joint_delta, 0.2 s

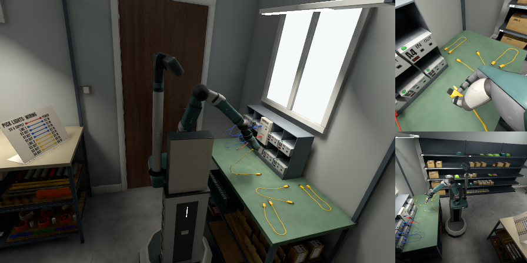R joints 96 7 122 19 83, 46 -513 225, 56 -42 -71, -83 -32 -46, 3, tips 16 34 124, 16 59 125, 7 45 63. Torso joints 637. Base. Camera -1092 311 918, 86 -30 -41, -29 -95 10

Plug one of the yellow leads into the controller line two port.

R496539520484484497t501509497i502491497m500500500
